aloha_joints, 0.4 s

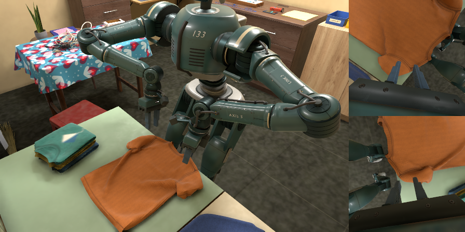R joints 86 20 -111 132 -123 75 23, 287 -18 81, 21 13 -97, 97 8 23, 33. L joints 87 69 -113 142 59 -66 13, 303 209 85, 18 -12 -97, -91 -40 -12, 33. Torso joints 393. Base. Camera 747 640 738, -53 -59 -61, -75 67 -1
[1.518, 1.196, -1.980, 2.478, 1.023, -1.149, 0.219, 0.30, 1.502, 0.349, -1.936, 2.303, -2.149, 1.306, 0.405, 0.30, 0.393, 0.000, 0.000, 0.000]

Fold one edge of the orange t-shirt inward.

[1.584, 1.077, -1.868, 2.401, 1.208, -1.248, 0.417, 0.30, 1.606, 0.409, -1.898, 2.303, -1.961, 1.260, 0.099, 0.30, 0.393, 0.000, 0.000, 0.000]
